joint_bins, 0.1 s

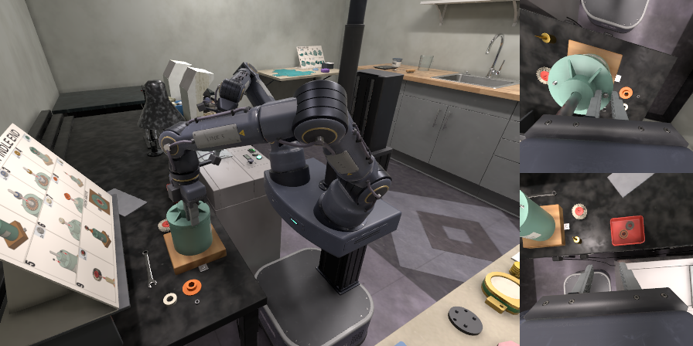R joints 87 41 123 134 -65 78 57, 335 -240 953, 38 0 -93, 0 -100 0, 48. L joints -5 45 31 83 -41 74 -123, 501 45 913, 0 0 -100, -17 99 0, 17. Torso joints 440. Base. Camera 610 621 1366, -41 -77 -49, -88 48 0

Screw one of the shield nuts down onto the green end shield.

128 128 128 128 128 128 128 110 128 128 128 128 128 128 128 58 128 128 128 128
